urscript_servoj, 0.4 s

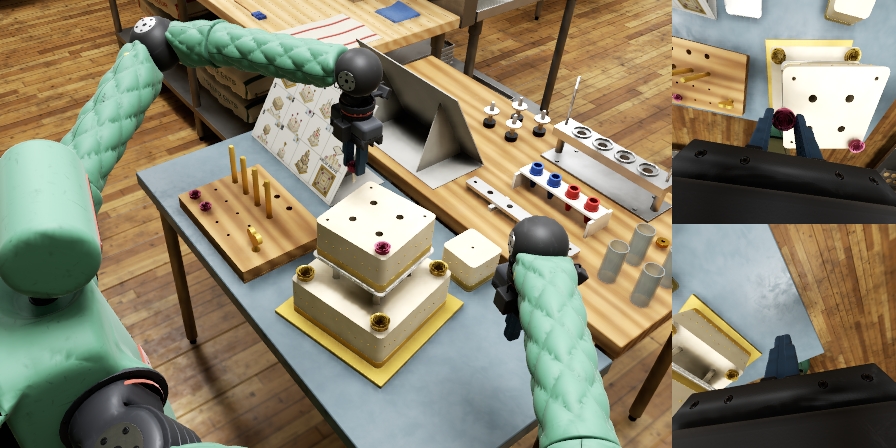R joints 115 61 -103 112 -77 93 -115, 697 -344 265, 0 0 -100, -26 -97 0, 0. L joints 112 39 -91 108 110 -97 69, 693 104 354, -1 0 -100, -1 -100 0, 29. Torso joints 539. Base. Camera 16 -749 1151, 45 60 -66, 81 -59 1
servoj([2.0006, 1.0732, -1.8045, 1.9597, -1.3356, 1.6215, -2.0092]) # right
rq_move(255) # right
servoj([1.9598, 0.6871, -1.5903, 1.8850, 1.9276, -1.6939, 1.2117]) # left
rq_move(188) # left
set_torso([0.539])
set_base([0.000, 0.000, 0.0000])

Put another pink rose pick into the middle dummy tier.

servoj([2.0013, 1.0726, -1.8040, 1.9607, -1.3351, 1.6218, -2.0076]) # right
servoj([1.9811, 0.4970, -1.5734, 1.6842, 1.9489, -1.7148, 1.2094]) # left
rq_move(206) # left
set_base([0.000, 0.000, 0.0002])
